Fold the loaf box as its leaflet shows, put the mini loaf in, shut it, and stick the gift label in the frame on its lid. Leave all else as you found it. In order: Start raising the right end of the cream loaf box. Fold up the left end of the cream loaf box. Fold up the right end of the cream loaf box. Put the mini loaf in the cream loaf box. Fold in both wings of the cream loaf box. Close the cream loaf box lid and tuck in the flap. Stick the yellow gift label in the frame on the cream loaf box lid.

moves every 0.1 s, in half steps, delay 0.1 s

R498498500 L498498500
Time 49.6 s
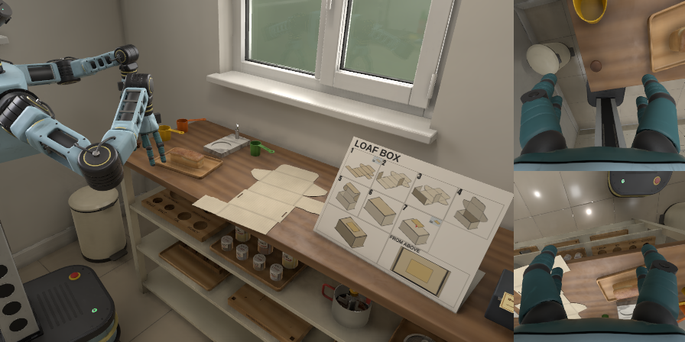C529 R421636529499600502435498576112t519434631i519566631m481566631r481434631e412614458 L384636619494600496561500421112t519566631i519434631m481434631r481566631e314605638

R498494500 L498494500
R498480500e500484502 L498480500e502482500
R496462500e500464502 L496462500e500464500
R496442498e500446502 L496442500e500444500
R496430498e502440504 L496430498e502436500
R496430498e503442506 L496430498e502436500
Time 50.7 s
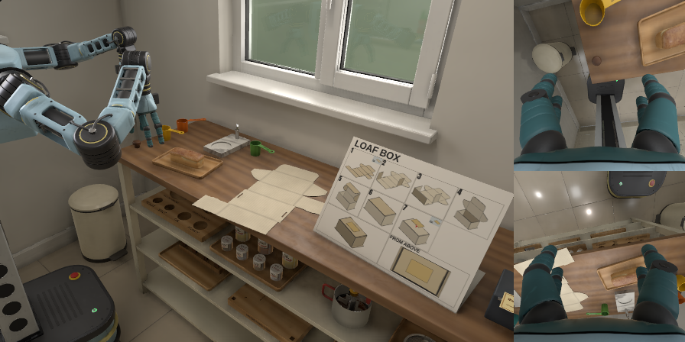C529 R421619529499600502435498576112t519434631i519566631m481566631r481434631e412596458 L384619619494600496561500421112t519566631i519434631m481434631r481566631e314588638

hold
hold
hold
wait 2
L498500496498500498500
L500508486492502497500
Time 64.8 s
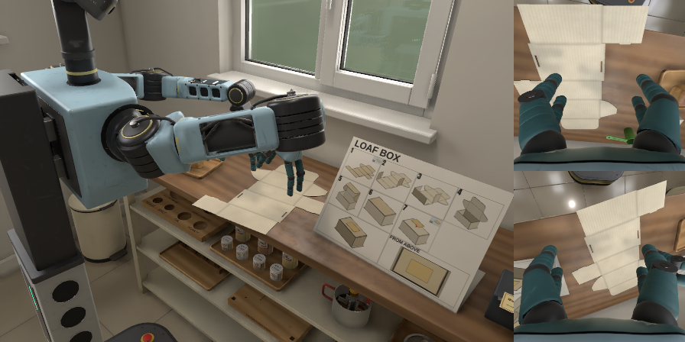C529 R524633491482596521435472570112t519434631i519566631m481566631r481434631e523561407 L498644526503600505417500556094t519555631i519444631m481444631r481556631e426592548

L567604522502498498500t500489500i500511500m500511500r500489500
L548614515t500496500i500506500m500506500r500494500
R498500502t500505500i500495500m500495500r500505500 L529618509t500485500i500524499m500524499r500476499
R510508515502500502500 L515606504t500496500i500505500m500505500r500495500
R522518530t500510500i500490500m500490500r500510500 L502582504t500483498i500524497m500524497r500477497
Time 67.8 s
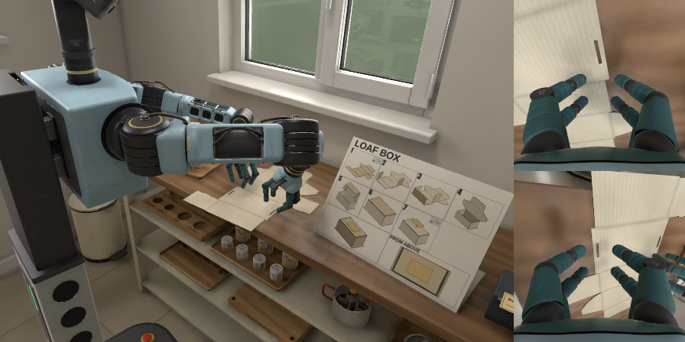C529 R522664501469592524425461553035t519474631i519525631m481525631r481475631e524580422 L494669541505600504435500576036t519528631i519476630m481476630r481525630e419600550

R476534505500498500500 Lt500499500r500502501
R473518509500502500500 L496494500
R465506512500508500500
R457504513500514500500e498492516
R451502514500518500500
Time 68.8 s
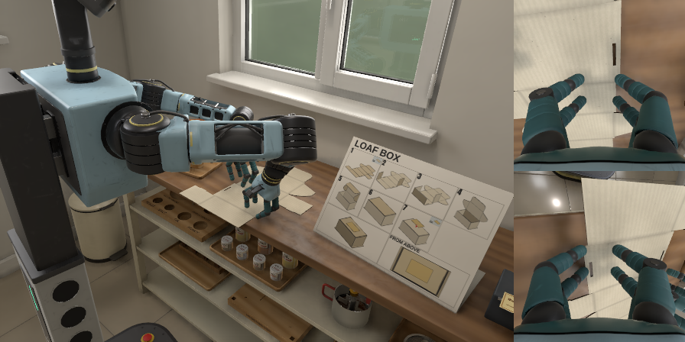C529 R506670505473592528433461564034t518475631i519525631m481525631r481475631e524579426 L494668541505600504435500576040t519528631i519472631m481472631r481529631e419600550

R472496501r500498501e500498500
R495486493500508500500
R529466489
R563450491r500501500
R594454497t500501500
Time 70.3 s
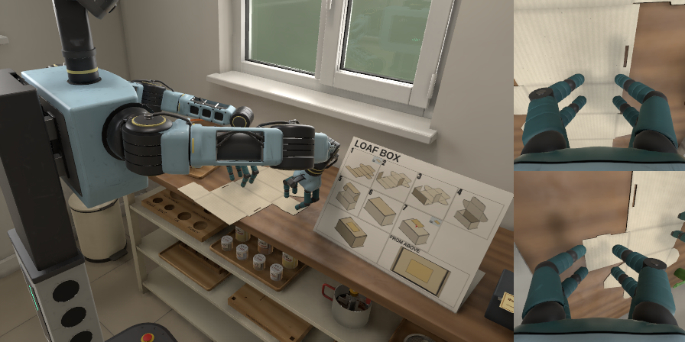C529 R540662508474592530437461567035t518474632i519525631m481525631r481475631e523583427 L494668541505600504435500576040t519528631i519472631m481472631r481529631e419600551

hold
hold
hold
R500500498
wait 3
R498498500
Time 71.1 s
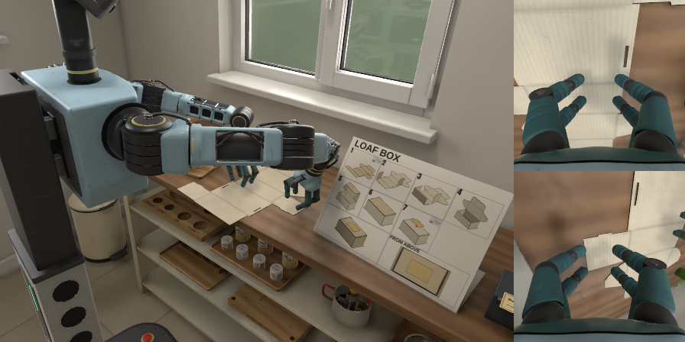C529 R541663508474592530437461567035t518474632i519525631m481525631r481475631e523583427 L494668541505600504435500576040t519528631i519472631m481472631r481529631e419600551

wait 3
R509518507500494500500 L500514500500496500500
R516536514500490500500 L502528500500492500500
R514548516 L502540500500492500500
R506544515 L502540500
R499530508 L498530500
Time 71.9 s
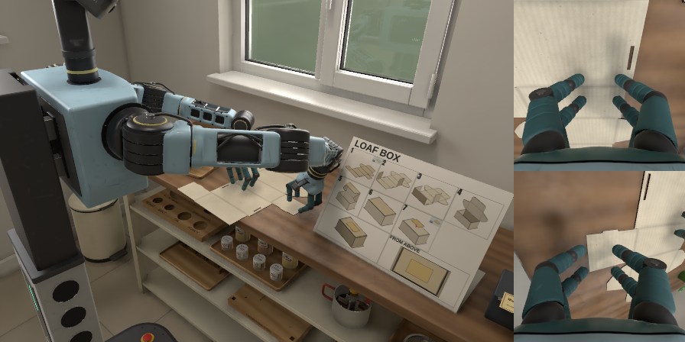C529 R543669510472592528435460565035t518474632i519525631m481525631r481475631e521589434 L495673541504600504433500574040t519528631i519472631m481472631r481529631e420602548

R495514505
R493506507
R487504514t500499500 Li500500501m500499501
R482504516r500499500
R482502518 Lr500499500
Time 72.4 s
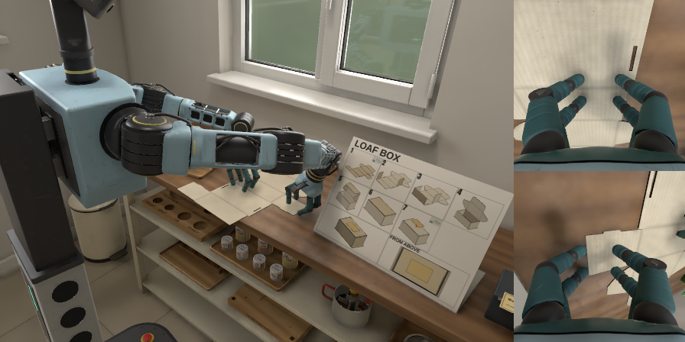C529 R542670512473592528434461565034t518475631i519525631m481525631r481475631e520590436 L495673541505600505433500574040t519529631i519472631m481473631r481529631e421602548

R486492514 Lt500500501i500499501
R489482509t500499500 Lm500498501
R491468509
R491454507
R485440512t500502499r500503499e509462493 Lm500497501
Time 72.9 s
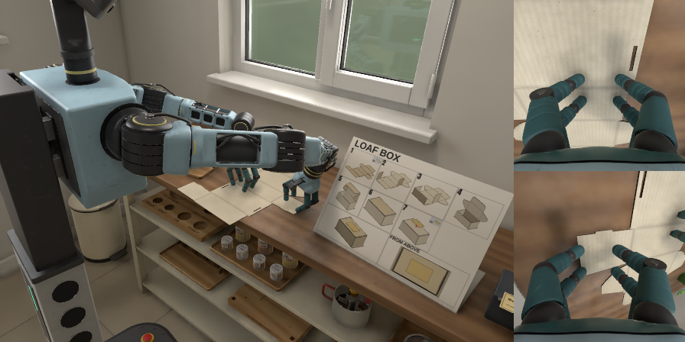C529 R540665513473592528434461565037t518472631i519525631m481525631r481472631e521588435 L495673541505600504433500574040t519529631i519472631m481473631r481529631e421602548

R480432518t500504499i500495499m500495499r500506499 L496516500
R473432525t500507499i500491498m500491498r500511498 Li500498501r500498500
R468432532t500507499 Lt500499500
R458436539 Lm500496501r500498500
R451442546 Lr500498501
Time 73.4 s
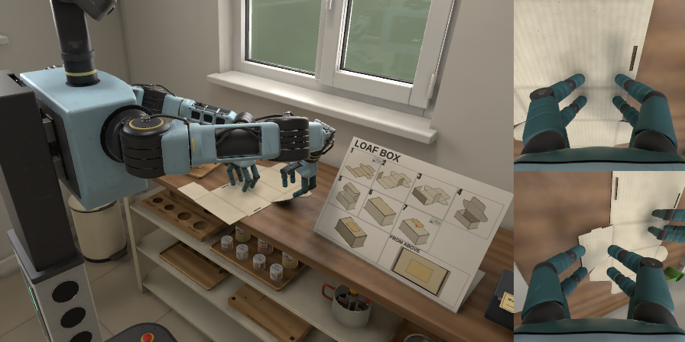C529 R536652517474592528434462565026t518475630i519517629m481517629r481476631e522580435 L495673541505600504433500574040t519529631i519472631m481473631r481528631e421602548

R442450555t500506499r500509498
R437460562t500505499i500498499m500498499r500509498e487480540
R432472568t500502500i500501500m500501500r500504499e480484549 Lt500499501
R433482568t500498501i500503501m500503501r500500501e478492553 Li500498501m500496501
R450490550t500493502i500509502m500509502r500492502e483496540
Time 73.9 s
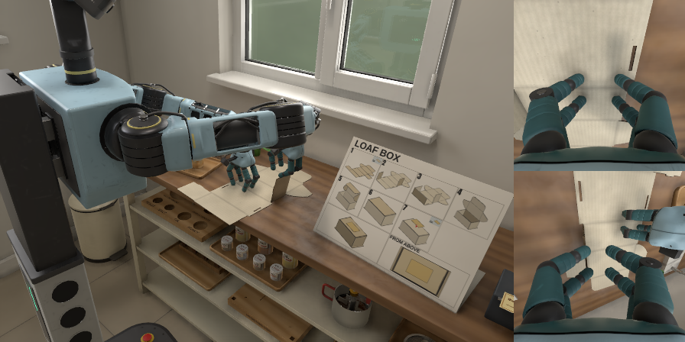C529 R524645529473592528434461564022t518480630i519518629m481518629r481482630e519576442 L495672541505600505433500574040t519527631i519471631m481471631r481527631e421602548

Rt500492502 Lr500500501
R487498512t500495501 Lt500501500r500501500
Rt500499500 Lm500497501
Lr500502500
Rr500499500 Lt500501500i500499501
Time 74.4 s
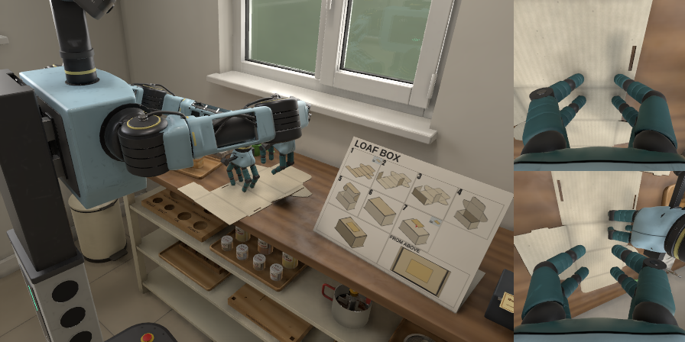C529 R521645531473592529434461564034t518474631i519525631m481525631r481475631e518575444 L495672541505600504433500574040t519528631i519472631m481472631r481527631e421602548

hold
Lt500501500
R502502500 Lr500502501
R504502502
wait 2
Lm500495501
hold
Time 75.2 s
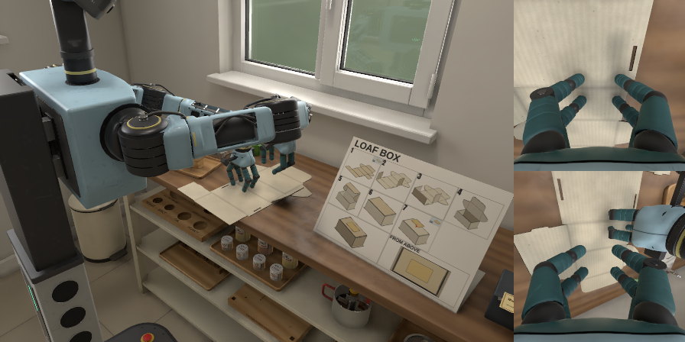C529 R522645532473592529434461564034t518474631i519525631m481525631r481475631e518576445 L495672541505600504433500574040t519528631i519472631m481472631r481528631e421602548

Lr500502501
hold
R489504495498500496500i500501500m500501500r500499500 L488494499498500498500
R474512483493500493500 L474456499493500493500
R457518473486500487500t500499500i500502500m500502500 L448424500488500487500t500499500i500501500m500499500r500501500
R443520464484500486500i500501500m500501500 L418406502484500484500m500503499e393472581
R439524463484500484500i500501500m500501500r500499500 L389416501484500484500t500498500i500506499m500506499r500495499
R444532466484500484500 L371440501482500484500t500494498i500511497m500511497r500489497
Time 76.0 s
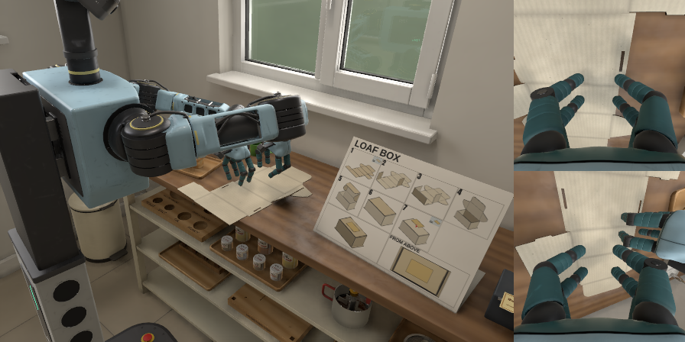C529 R516648528479595523432469567036t518474631i519526631m481526631r481474631e518572443 L488663542512599499433509574040t519528631i519472632m481470631r481528631e406599560

R455544473482500484500t500499500i500501500m500501500r500499500e483488530 L363464500482500486500t500498500i500504499m500503499r500497499
R465554480482500484500 L357484503480500486500t500501500i500498500m500499500r500501500
R476560485482500482500i500501500m500501500r500499500 L353496501480500486500t500502501i500496501m500497501
R480566488482500482500i500501500m500501500 L349506500480500486500
R485570492484500482500t500499500i500501500m500501500r500499500 L367528497482500484500t500499500m500500501
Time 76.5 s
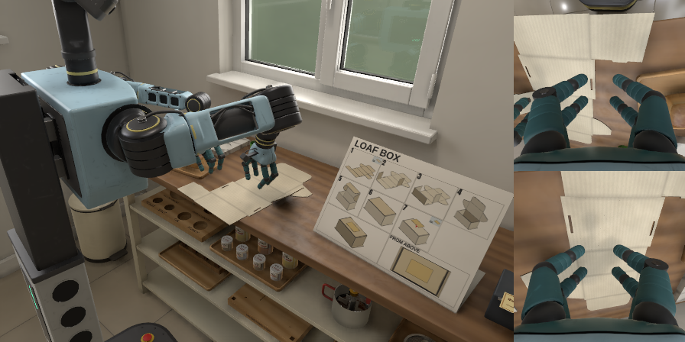C529 R508659523491599511430486570038t518473631i519527631m481527631r481473631e515571449 L459657542524596487435526571035t519526631i519475631m481474631r481525631e374597567

R487572493484500484500i500501500m500501500r500499500e473544545 L401562499482500484500
R491570495486500486500e476550537 L443580499484502488500m500501500e438500487
R495564495 L475576497e479512490
R500550496 L495552491496500496500
R500532496 L504528483
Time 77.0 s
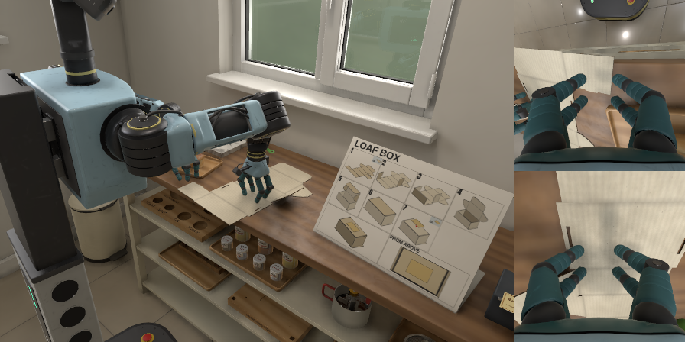C529 R507671523499600502429498570040t518472631i519528631m481528631r481472631e511579456 L447668542531592478438537569034t519525631i519475631m481475631r481526631e360597564

L510510481
L514504482
Ri500501501m500501501 L514498486
L511486489
L509468491
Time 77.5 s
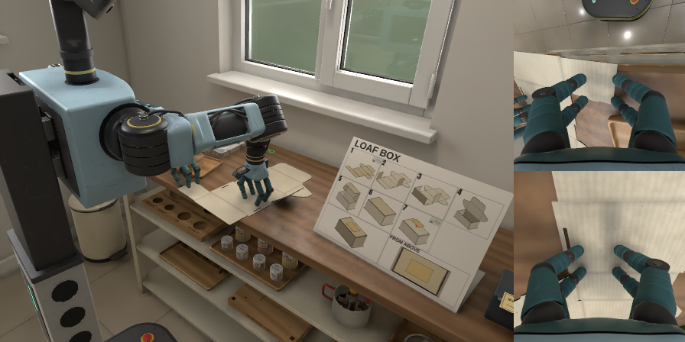C529 R507672523500600502429498570040t518471631i519527630m481527631r481472631e510579456 L449670539532592478437538568035t519526631i519475631m481475631r481526631e362599564

Rm500502501 L509448491
Ri500502502 L514430486r500499500
L523418475t500499500i500502500m500502500
Ri500503502m500503501 L534412462t500495499i500508498m500507498r500493499
Rt501501501 L545414450t500499500i500499500m500499500r500499500
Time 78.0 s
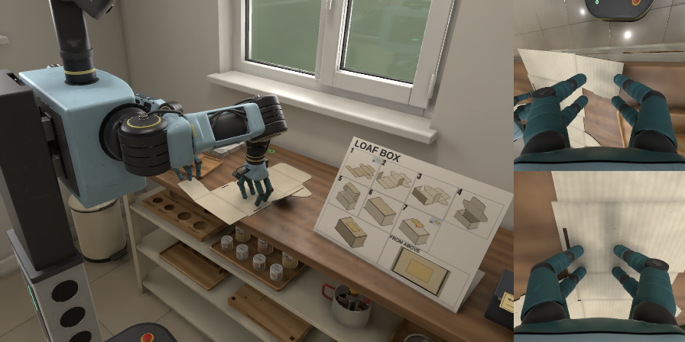C529 R507671523499600502429498570040t518471631i519527631m481527631r481472631e510580456 L451658536532592478437538568033t519525631i519477631m481476631r481525631e363596566

Rr500500501 L543430455i500498500m500498500
Ri500503501m500503501 L532456468
Ri500503501m500503501
hold
Ri500503501m500503501
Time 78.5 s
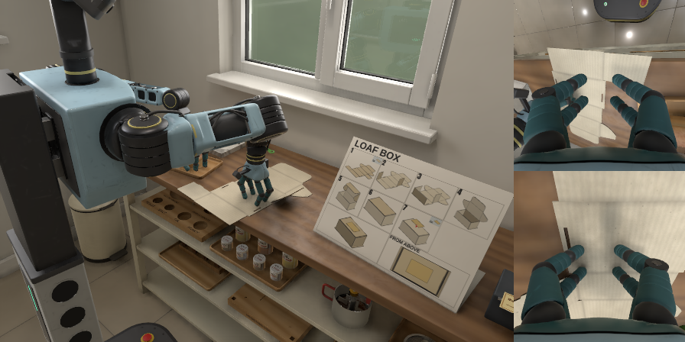C529 R507671523499600502429498570040t519472631i519528631m481528631r481472631e510580456 L457649530532592478437538568034t519525631i519475631m481475631r481525631e370596567

Rr500499500
Ri500504501m500504501
Rr500498500
R498516496500500500500
L504500498
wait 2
L502500500
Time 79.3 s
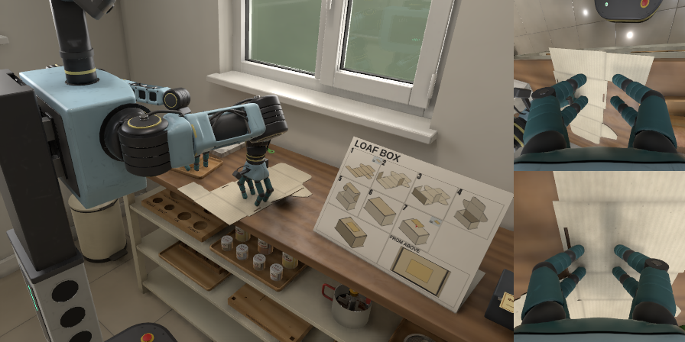C529 R507671523499600502429498570040t519472631i519528631m481528631r481471631e510579456 L458649530532592478437538568034t519525631i519475631m481475631r481525631e370596567

Ri500504501r500501500
Rt500499500
Rm500505500
L498502502
Ri500505501 L480514520
R498516496 L459530545
L445548561
Rm500502501 L441564567
